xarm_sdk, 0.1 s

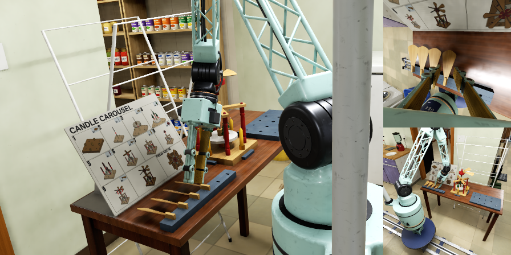R 430 -215 54, 6 44 -89, -21 -87 -45, 45. Base. Camera -14 800 579, 37 -87 -31, -93 -36 -11
arm.set_servo_cartesian([429.8, -215.4, 54.4, -153.5, 2.5, -12.6])
arm.set_gripper_position(218)
base.move(0.0, 0.0, 0.0)

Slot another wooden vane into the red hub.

arm.set_servo_cartesian([430.1, -211.3, 46.4, -153.8, 2.0, -13.1])
base.move(-0.1, -0.1, 0.0)
